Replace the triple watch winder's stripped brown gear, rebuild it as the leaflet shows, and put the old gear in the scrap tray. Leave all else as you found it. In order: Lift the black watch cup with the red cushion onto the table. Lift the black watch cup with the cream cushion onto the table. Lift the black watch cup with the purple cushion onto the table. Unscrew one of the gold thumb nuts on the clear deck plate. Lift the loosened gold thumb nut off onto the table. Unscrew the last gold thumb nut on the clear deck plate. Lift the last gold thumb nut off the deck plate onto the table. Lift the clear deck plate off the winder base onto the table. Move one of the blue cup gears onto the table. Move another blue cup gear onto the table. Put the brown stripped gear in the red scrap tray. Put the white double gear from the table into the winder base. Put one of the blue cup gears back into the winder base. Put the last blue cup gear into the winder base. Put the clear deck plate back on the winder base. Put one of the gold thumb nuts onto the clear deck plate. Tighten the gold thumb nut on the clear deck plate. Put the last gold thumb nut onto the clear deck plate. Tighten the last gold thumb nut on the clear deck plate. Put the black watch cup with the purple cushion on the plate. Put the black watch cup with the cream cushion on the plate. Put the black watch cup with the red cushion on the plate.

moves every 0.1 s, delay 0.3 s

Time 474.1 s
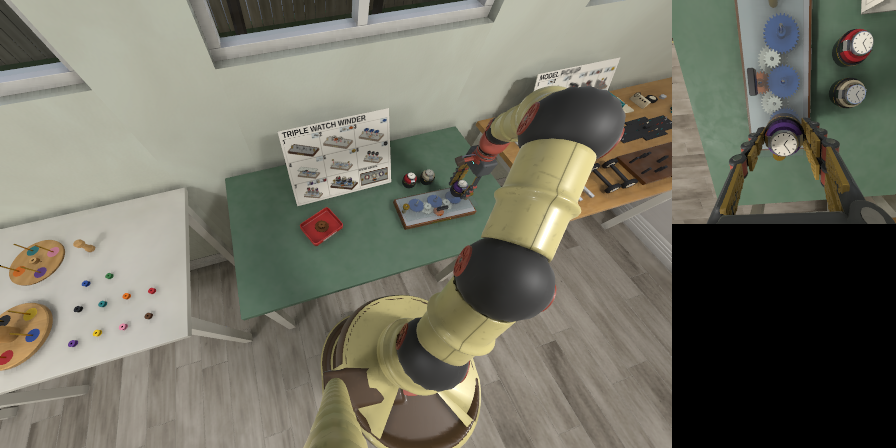C562 R623694389499600496475504597057e584563315

R499499499
R499499499
R499499498
R499500498
R499500498
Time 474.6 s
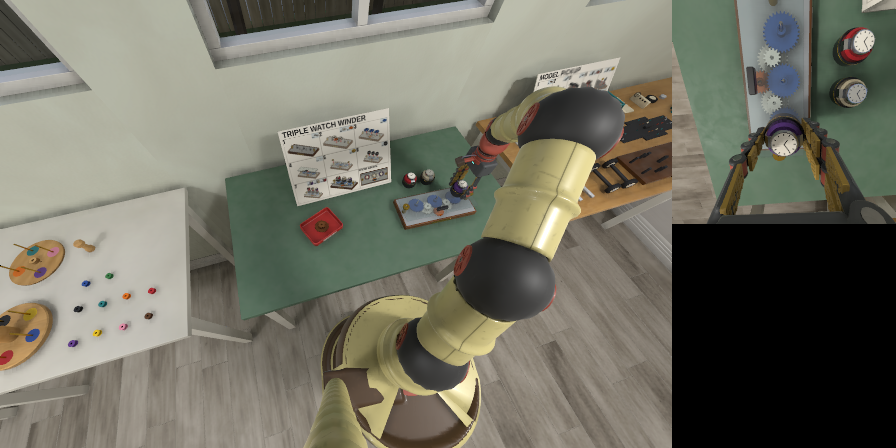C562 R624695389499600496475504597057e584564315

R499501498
R499501498
hold
R499500498
R499501498
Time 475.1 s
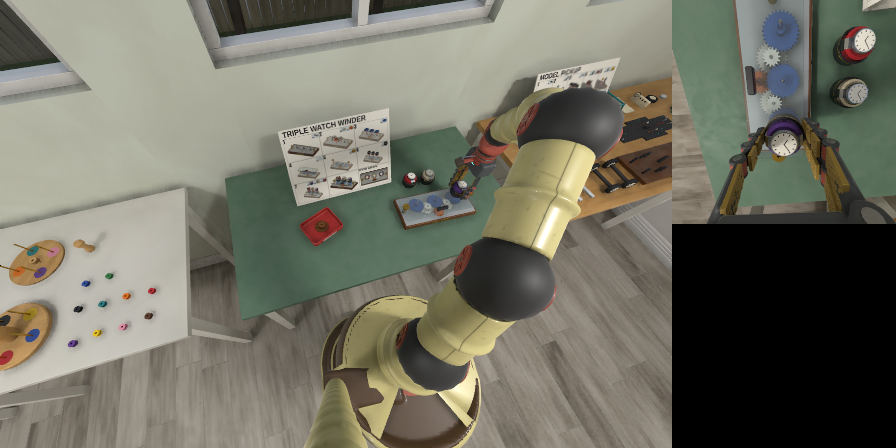C562 R624696389499600496475503597057e584564315

R499501498
R499501498
R498500498
R498500498
R498501498
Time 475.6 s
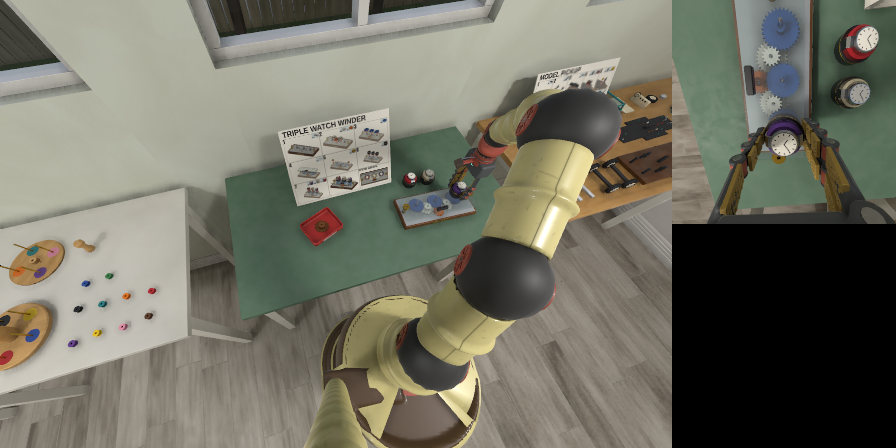C562 R624697389499600496475503597057e584565316

hold
R498502498
hold
R498503497
hold
hold
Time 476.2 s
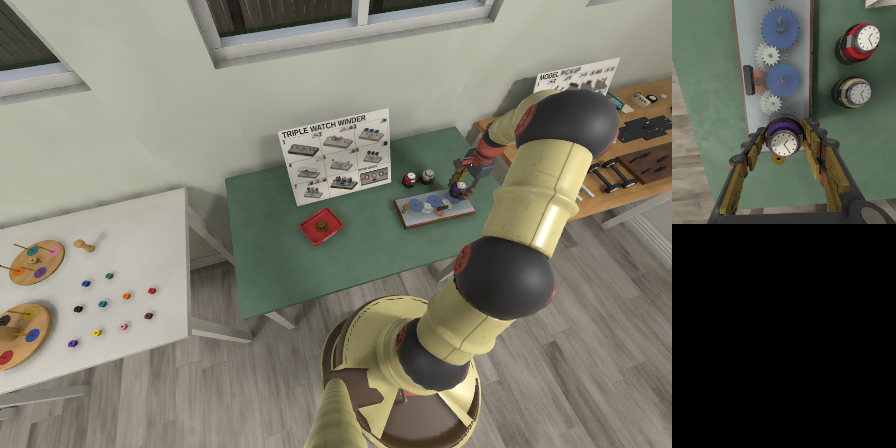C562 R624698389499600496475504597057e584565317

R498502497
R498501497
R498500497
R498499497
R498498497
R498497497
R498496497
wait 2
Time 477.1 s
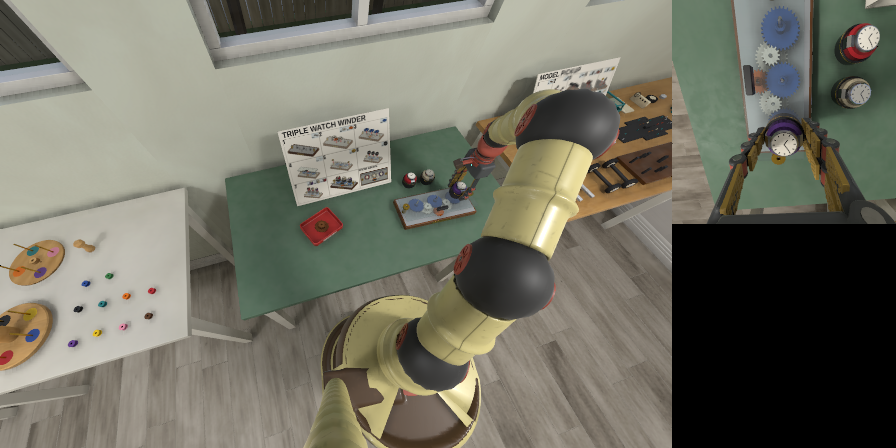C562 R624698389499600496475504597057e584565316

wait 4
R498497497500500500523
R498498498
hold
hold
hold
